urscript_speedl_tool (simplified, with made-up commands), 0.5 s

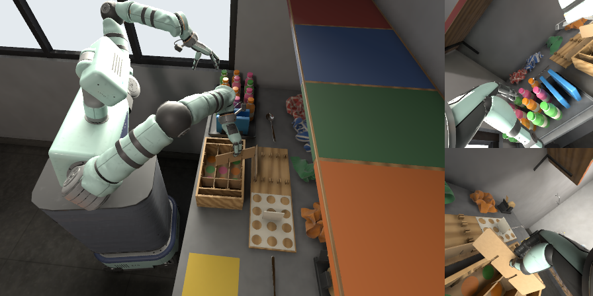R 56 713 562, 5 98 -18, 28 -19 -94, 0, tips 13 35 104, 18 45 105, 5 45 105. L -68 593 928, 0 100 0, -100 0 -6, 81, tips 13 10 103, 18 -89 104, 3 -90 105. Base. Camera 1645, 1 77 63, 100 -1 0

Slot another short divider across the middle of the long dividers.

right: speedl(in_tool([-0.084, -0.002, 0.003, -0.02, -0.12, 0.60]), a=5)
right: rq_move(255)
right: set_thumb([0.000, 0.000, 0.000])
right: set_index([0.000, 0.000, 0.000])
right: set_middle([0.000, 0.000, 0.000])
left: speedl(in_tool([0.000, 0.000, 0.000, 0.00, 0.00, 0.00]), a=5)
left: rq_move(0)
left: set_thumb([0.000, 0.000, 0.000])
left: set_index([0.000, 0.000, 0.000])
left: set_middle([0.000, 0.000, 0.000])
set_base([0.000, 0.000, 0.000])
